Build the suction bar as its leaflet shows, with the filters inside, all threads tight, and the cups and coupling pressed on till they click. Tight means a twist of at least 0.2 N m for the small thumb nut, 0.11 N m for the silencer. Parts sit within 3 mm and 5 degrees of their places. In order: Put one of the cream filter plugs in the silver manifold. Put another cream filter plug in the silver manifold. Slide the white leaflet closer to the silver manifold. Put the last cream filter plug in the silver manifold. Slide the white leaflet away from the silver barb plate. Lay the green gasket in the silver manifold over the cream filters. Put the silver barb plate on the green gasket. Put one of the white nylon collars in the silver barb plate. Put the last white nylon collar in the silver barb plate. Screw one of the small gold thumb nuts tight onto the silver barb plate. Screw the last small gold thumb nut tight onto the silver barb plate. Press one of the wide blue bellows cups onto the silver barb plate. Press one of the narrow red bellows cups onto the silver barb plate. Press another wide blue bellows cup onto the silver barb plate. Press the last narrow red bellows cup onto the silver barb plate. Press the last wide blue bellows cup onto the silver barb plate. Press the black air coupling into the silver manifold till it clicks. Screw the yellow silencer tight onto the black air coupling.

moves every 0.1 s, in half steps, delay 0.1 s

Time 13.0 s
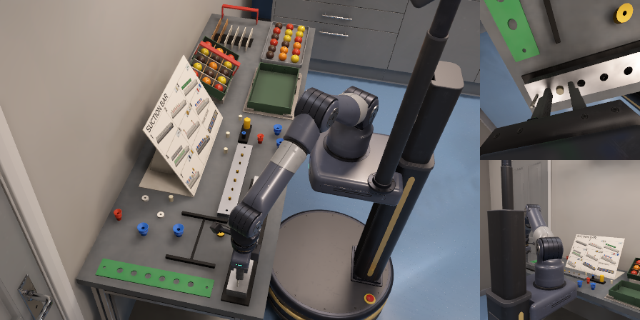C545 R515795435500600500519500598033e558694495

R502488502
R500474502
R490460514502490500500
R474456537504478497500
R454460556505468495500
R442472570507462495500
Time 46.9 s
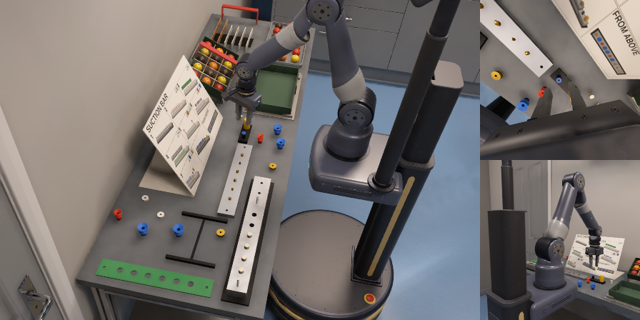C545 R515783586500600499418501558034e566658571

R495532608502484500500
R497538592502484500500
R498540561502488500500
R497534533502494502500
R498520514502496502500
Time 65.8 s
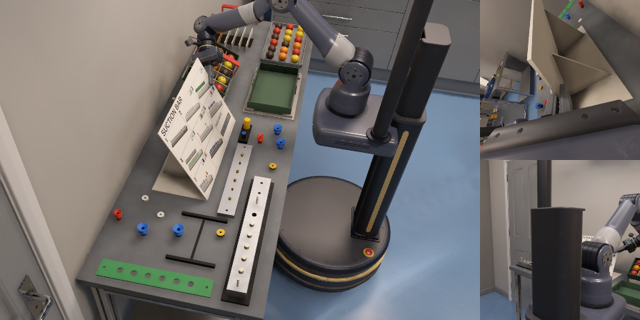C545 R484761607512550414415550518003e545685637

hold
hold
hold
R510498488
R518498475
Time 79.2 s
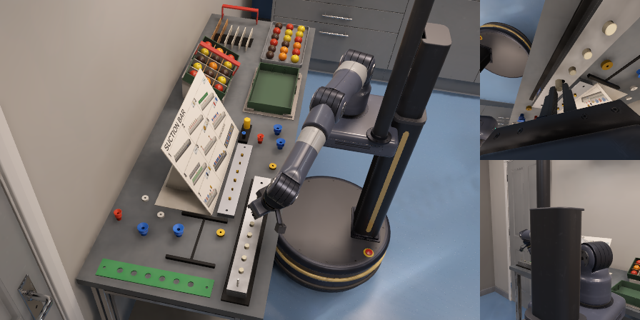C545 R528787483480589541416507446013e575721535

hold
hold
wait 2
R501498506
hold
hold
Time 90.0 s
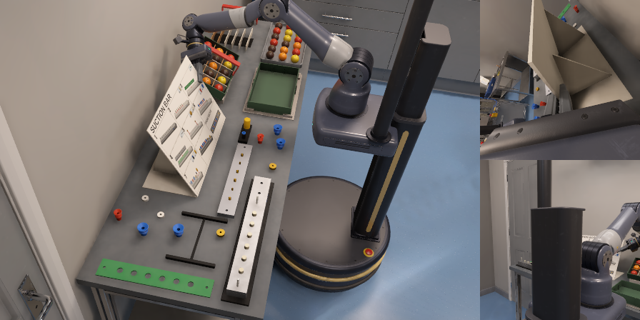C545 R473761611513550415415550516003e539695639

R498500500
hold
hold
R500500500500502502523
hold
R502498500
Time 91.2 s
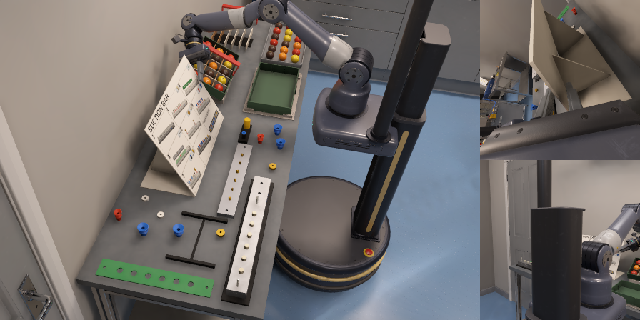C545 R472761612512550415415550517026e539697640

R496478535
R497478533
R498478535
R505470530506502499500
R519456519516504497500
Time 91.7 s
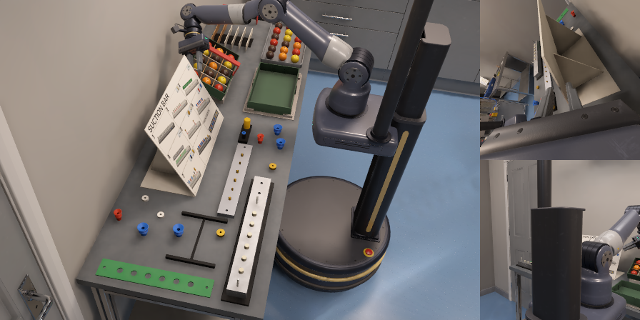C545 R470755621512551415415550517026e539699644

R539454494528506496500
R560468460536506494500
R572484434538508496500
R574496429538508498500
R572506430538508498500
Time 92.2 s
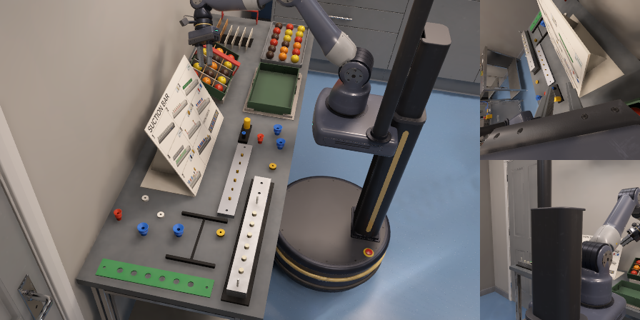C545 R482747615510570429418546535026e552676635

R571512428540510498500
R569516426538512498500
R567520426538512498500
R565526429538510500500
R564530431536510500500
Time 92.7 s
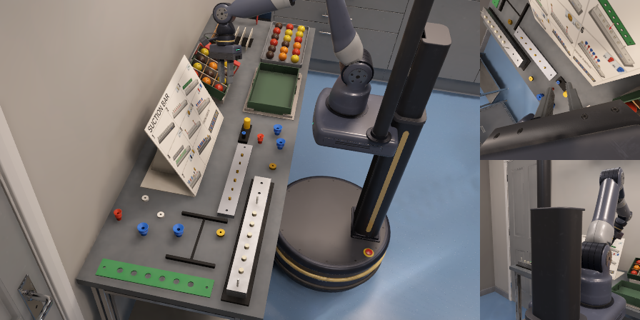C545 R501751595506591459424531557026e573659617

R562540433537512502500
R559552436537514502500
R547554450533512503500
R529552469525508502500
R514538488514506502500
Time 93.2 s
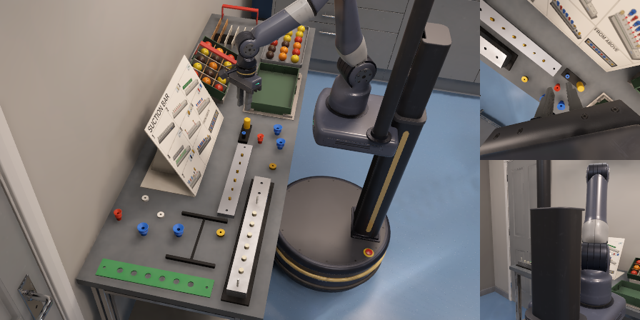C545 R516764578501600492431506572026e581656604

R506520499508504501500
R502508502
hold
hold
hold
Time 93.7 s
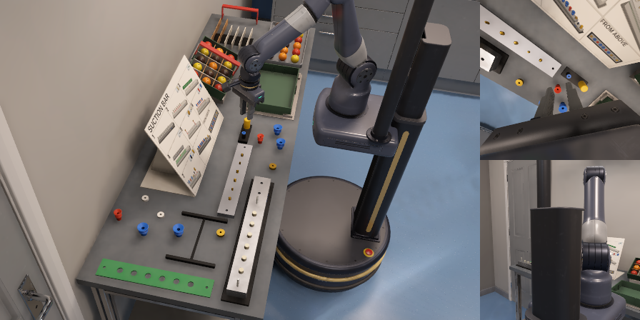C545 R518770576500600500433500574026e579657601

hold
hold
R501498504
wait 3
B500502500
B500508500
B500517499
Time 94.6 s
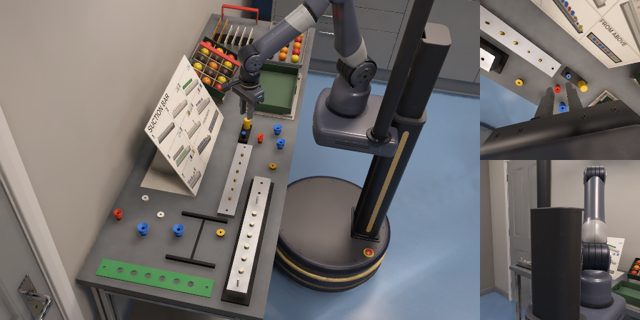C545 R518769576500600500433500574026e579657601

B499526499
B499534499
B499542498
B499549498
B499554498
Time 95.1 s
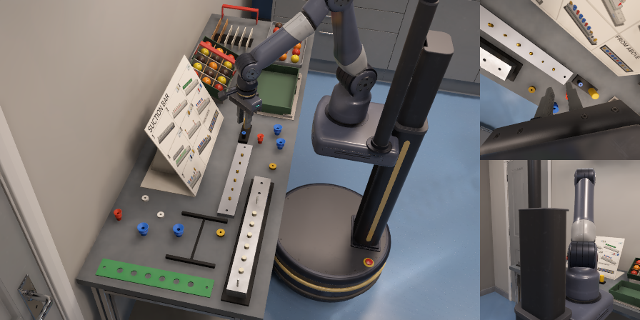C545 R515769561500600500433500574026e576657586

B499560498
B499564498
B499567497
B499569497
B498570497
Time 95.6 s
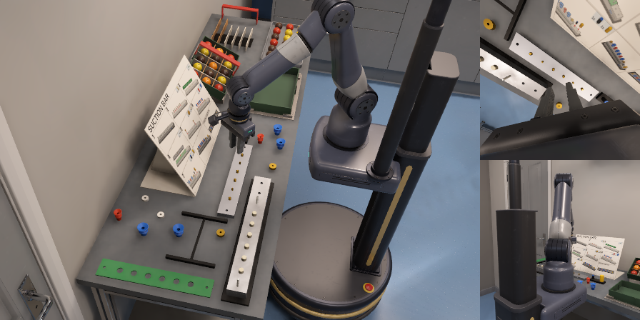C545 R509769530500600500434500575026e570657554

B498569498
B499567498
B499564498
B499560497
B499556498
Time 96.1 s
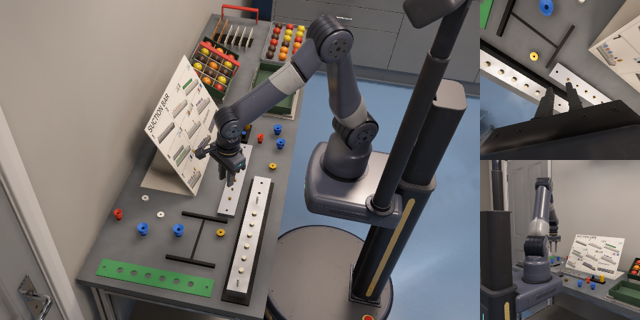C545 R501769494500600500434500576026e562657518

B499548498
B499542498
B499535499
B499526499
B500517499
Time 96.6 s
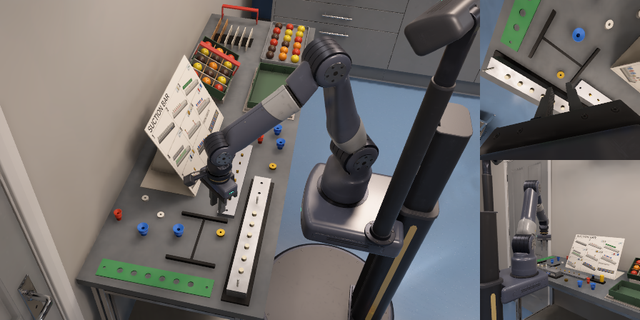C545 R496769470500600500435500576026e557657493

B500508500
hold
hold
hold
hold
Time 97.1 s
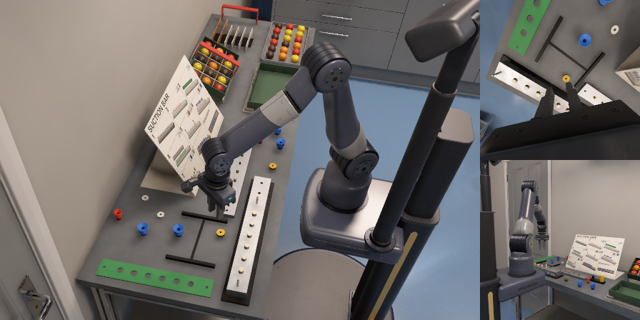C545 R495769466500600500435500576026e556657489

hold
hold
R477494483500514500540
R452494463500528500540
R433512450500538500540
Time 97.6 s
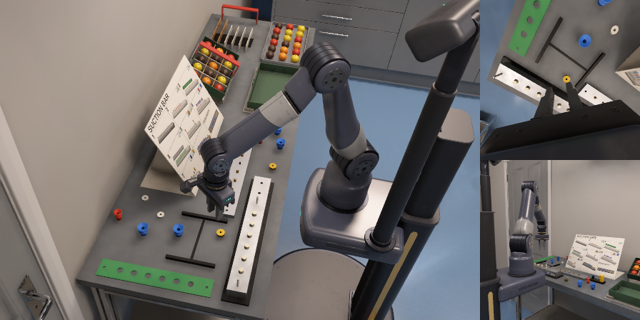C545 R493769464500600500438500579031e555658488

R424532443500542500536
R422544442498544500500
R424550441498544502500
R426554445500544502500
R428558445498544500500
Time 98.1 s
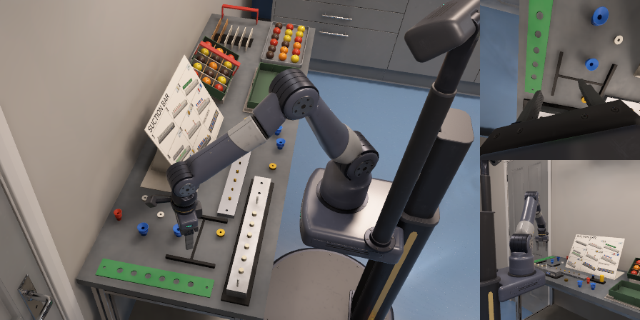C545 R473778449500600500473500596075e537672478

R431562448498544500500
R435566452498542502500
R452558463498534502500
R470544478498524502500
R489526492500514502500
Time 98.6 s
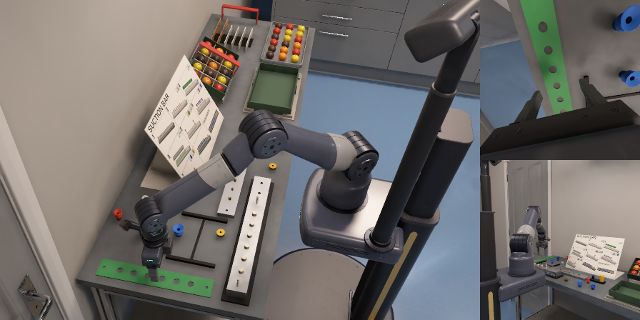C545 R455795435501600500511500599076e521695468

R498512498500506502500
R500502500
hold
hold
R502512502
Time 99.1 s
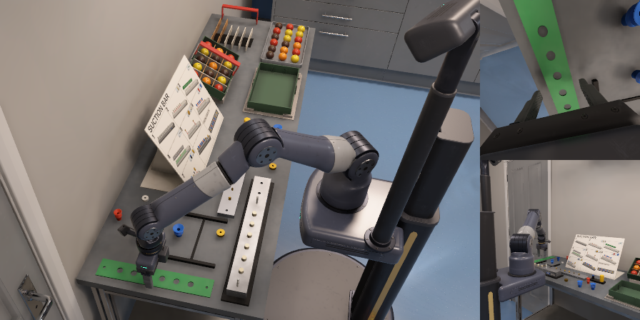C545 R453799434500600500518500598076e519699467

R502524502498502500500
R502526502
R502518502
R502510502
R500504502
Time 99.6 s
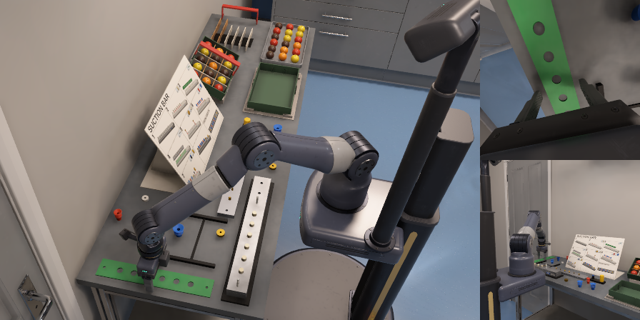C545 R453804434500600499519501598076e518701467

hold
hold
R502498500500500500460
R502498500500500500460
R502498502500500500460
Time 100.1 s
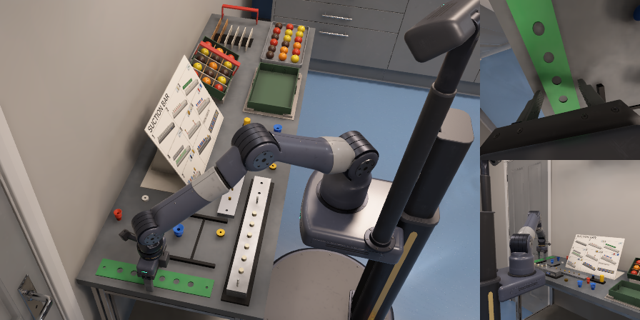C545 R453805434500600500519500598066e518702467

R502498502500500500460
R502498502500500500490
R502498502500500500490
R502496502500500500490
R502486502
R502474502500498500500
R507466505500492500500
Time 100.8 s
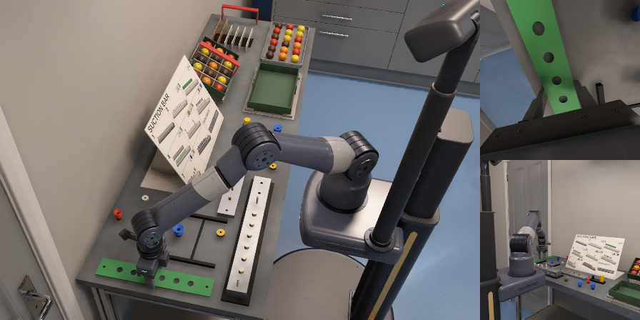C545 R453803434500600500519500598055e518701467

R516462510500484500500
R530458523500470500500
R546458535500460500500
R555460542500456500500
R560464543500454500500
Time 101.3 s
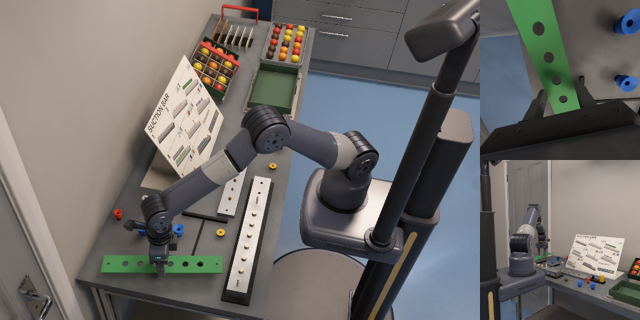C545 R461793440500600499493501600055e523690470

R560468545500454500500
R562470547500454500500
R562474547502454500500
R564476546502454500500
R564478546500454500500
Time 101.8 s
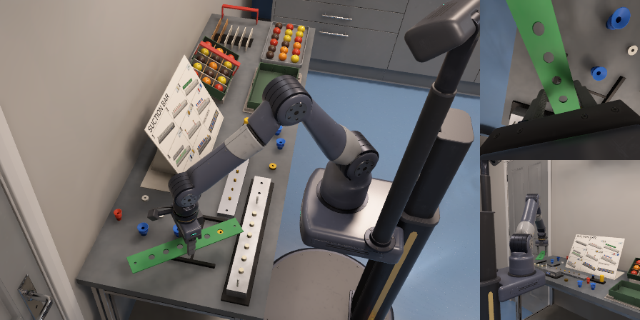C545 R477786452500600500451500587055e535674478

R562480547500456500500
R562482547502456500500
R564484546502454500500
R565486548500454500500
R563490549500456500500
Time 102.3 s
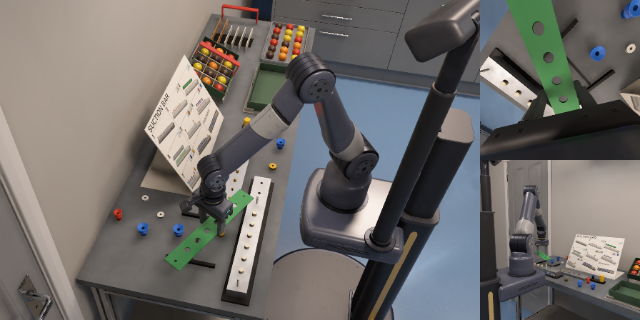C545 R494781464499600499419500558055e548662485

R563496549502456498500
R560502545502456500500
R546510533500466500500
R530514522500476500500
R512512510500486500500
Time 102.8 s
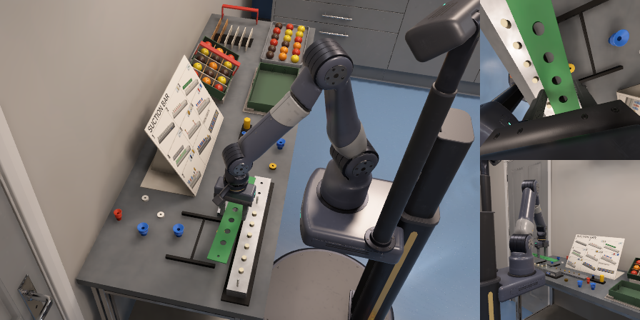C545 R508782475500600499403500524055e558656491

R505508503
hold
hold
R500498502
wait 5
R509498491500498500500
R517498479
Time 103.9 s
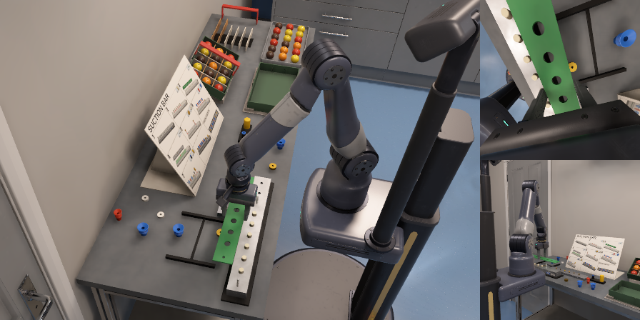C545 R509784476500600499402500520055e557657491

R522498472
R522500472
R522500472
R520500472
R520500472500500498500
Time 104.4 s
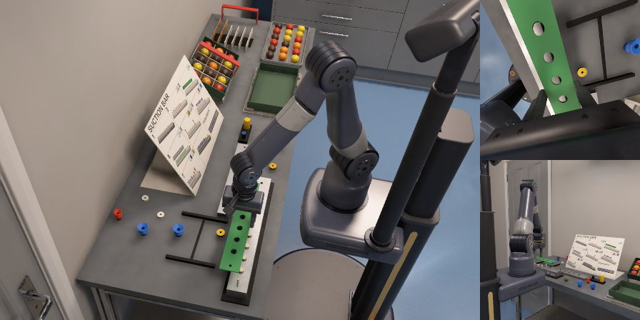C545 R514784469500600500402500520055e560656488

R520502474
R519502477500500500500
R515504481
R510504488
hold
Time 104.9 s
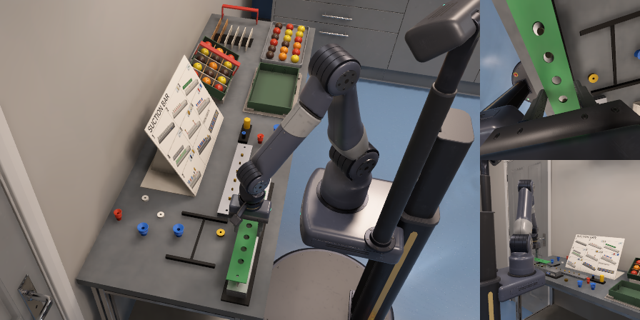C545 R519784462500600500402500520055e561656485

R502500500
hold
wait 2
R503502504
R503508504
R500512502
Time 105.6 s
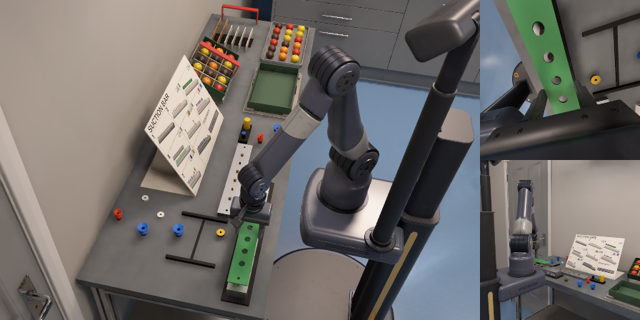C545 R519785461500600500402500520055e560656484

R500514500
R500516502
R500518502
R500520502
R502522502
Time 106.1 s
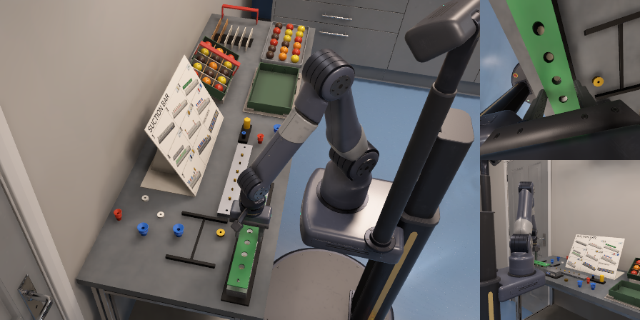C545 R519790461500600500402500520055e557658482

R502520502
R502518502
R500510502
hold
hold
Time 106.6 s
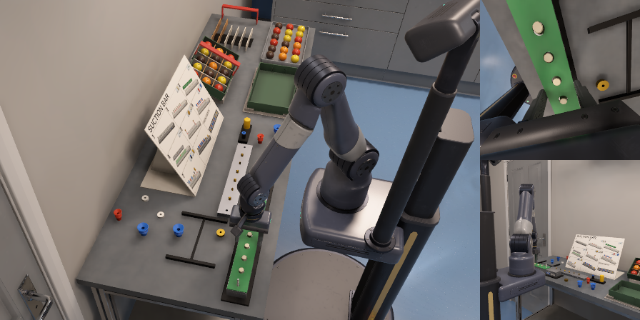C545 R519795461500600500402500520055e553661480

R500502500500500500521
hold
hold
hold
R502496502
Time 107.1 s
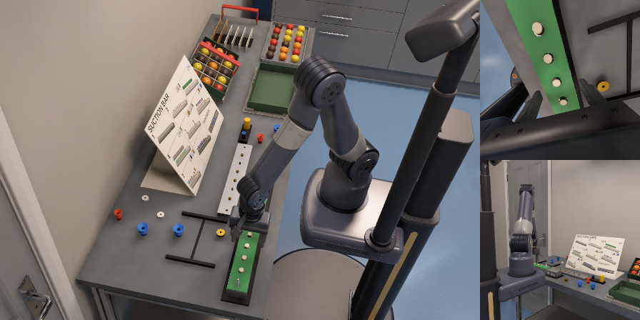C545 R519795461501600500402501520076e552661480

R503480504
R501464508
R496456535
R491456568
R489464593
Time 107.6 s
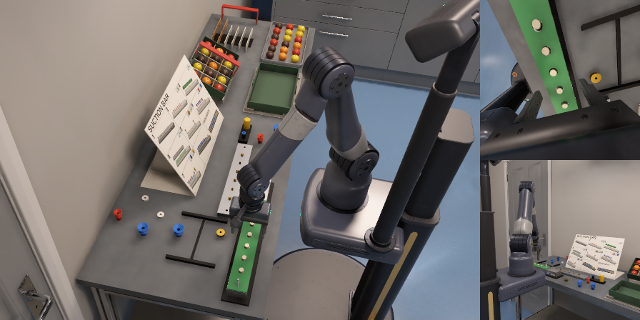C545 R519788466500600500402500520076e558658484

R489474605
R487484609
R488492613
R486496614
R486500614502500498500
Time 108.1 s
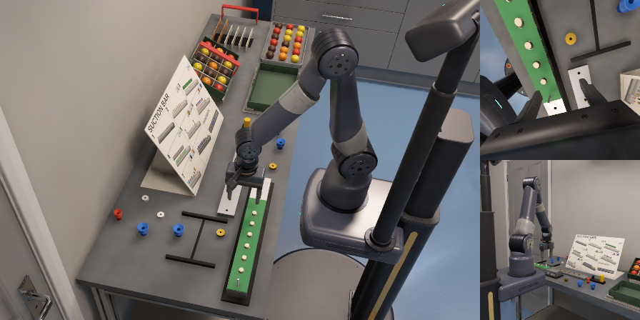C545 R515782494501600499402501520076e562654498

R488508613
R488514611
R487524609
R486532604502498500500
R492540574
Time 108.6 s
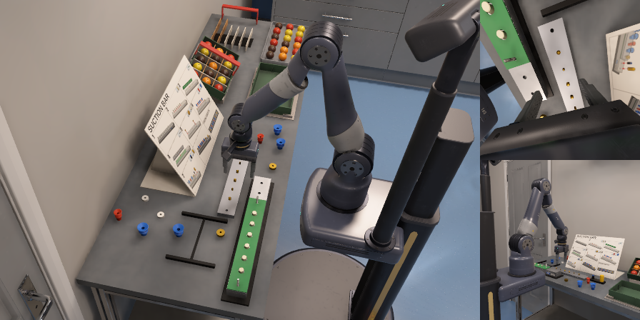C545 R511786524502600498402502520076e557657511

R495540545
R498528523
R499514508
hold
hold
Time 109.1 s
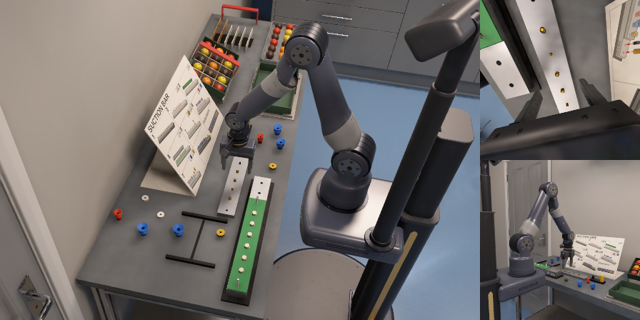C545 R510793533502600499402502519076e549662519

hold
hold
hold
R502500498
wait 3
R500516498
R499532496
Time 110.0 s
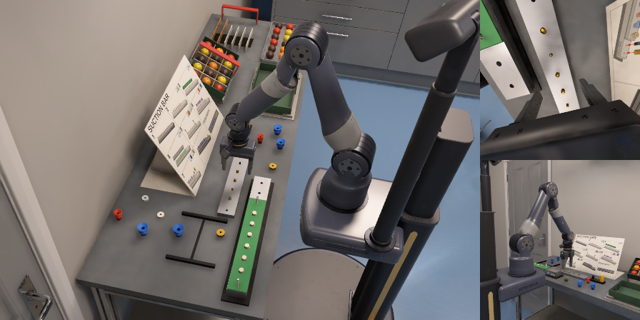C545 R510794532502600499402502519076e549662519

R500536498
R502532500
R502526500
R502520500
R502512500
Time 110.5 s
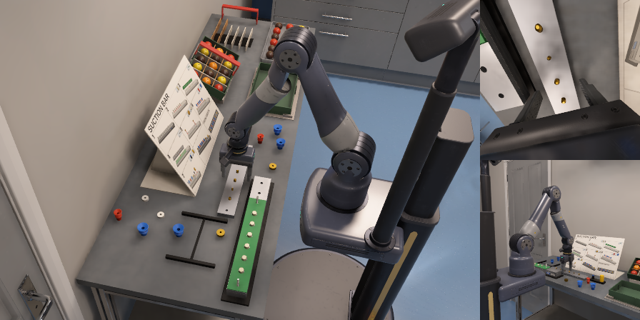C545 R510802532502600499402502519076e542667521

R502506500
hold
hold
hold
R500500502500500500460
R500500502500500500460
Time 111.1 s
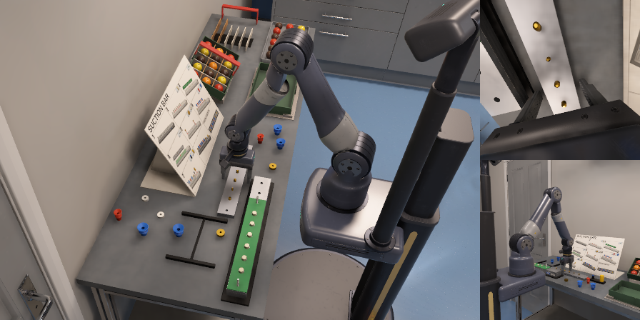C545 R510804532502600499402502519076e541668521

R502498500500500500460
R502498500500500500460
R502498500500500500460
R502498500500500500490
R502494500500500500490
R502482500500500500490
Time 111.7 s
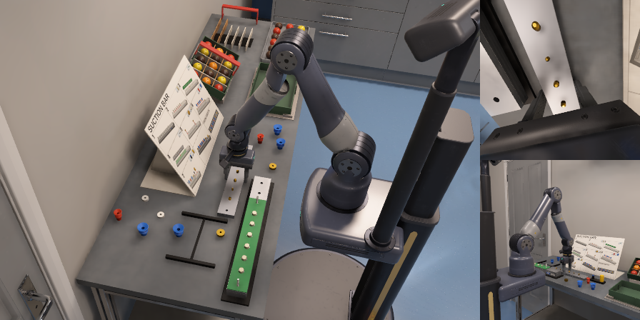C545 R510804532502600499402502519056e541668521

R500470498
R501464496
R503456481
R507450458
R510448436
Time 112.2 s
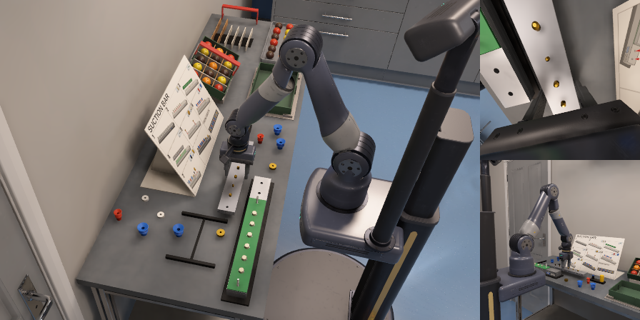C545 R510796529502600500402502519056e546663518

R513450419
R512452411
R513456405498500502500
R515462404
R515464402
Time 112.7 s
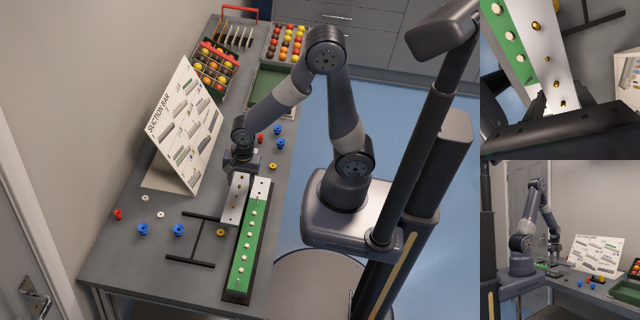C545 R513784505501600500402501519056e558656505

R515468402
R514472400
R514478398
R512484399498500502500
R511494405
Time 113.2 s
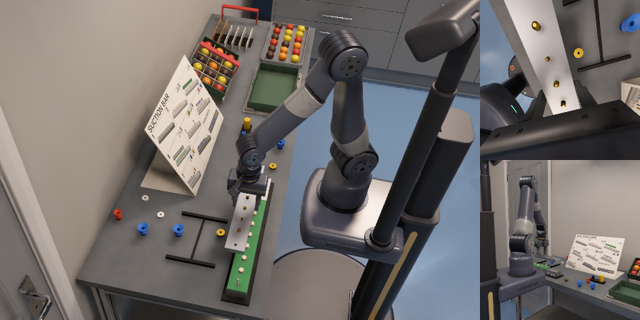C545 R517778478501600500402501519056e567653495

R513506415
R510516434
R504520463
R502516486
R501508496
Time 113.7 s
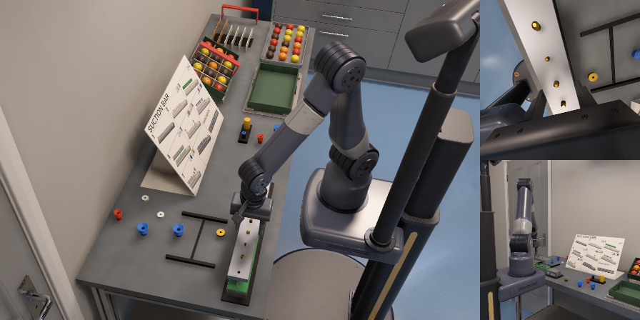C545 R519782461500600500402500519056e564655486

hold
R500496502
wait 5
R503496504
hold
hold
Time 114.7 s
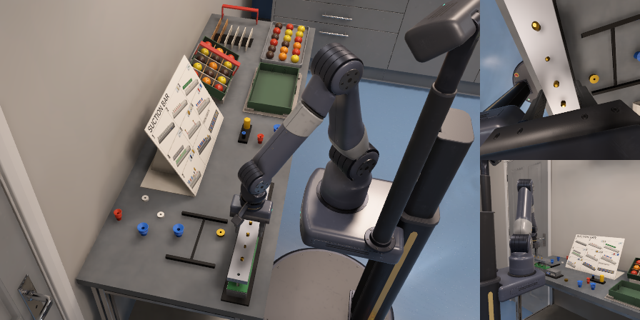C545 R519783461500600500402500519056e562656485

R500494502
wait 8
R502498502
R502502502
R502504502
R502504502
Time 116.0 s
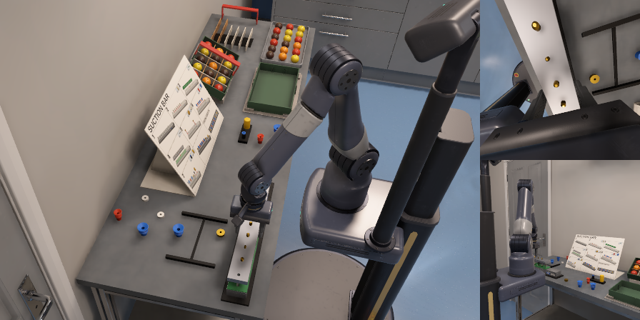C545 R519784461500600500402500519056e562656485

R502506502
R500508502
R500510502
R500512502
R502516502
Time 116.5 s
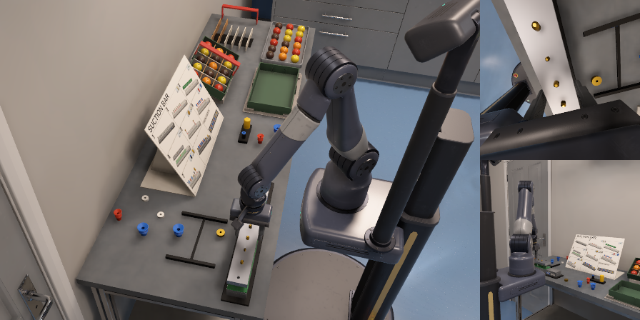C545 R519788461500600500402500519056e559657484

R502516502
R502516502
R500514502
R500506502
hold
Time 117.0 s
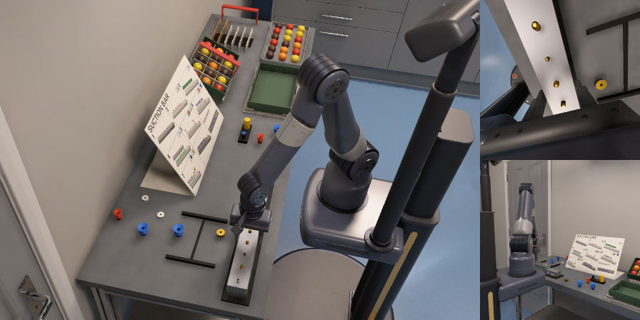C545 R519793461500600500402500519056e555660481

R500498502500500500500
hold
R500502502500500500515
R500502502500500502510
hold
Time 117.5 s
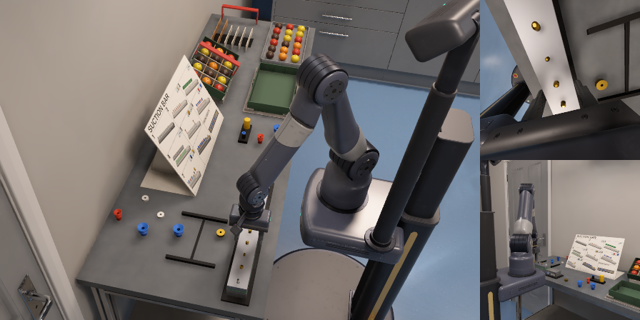C545 R519793461501600500402501519063e554660481

R502498502
R502494502
R502482502
R500468502
R495458505500502500500
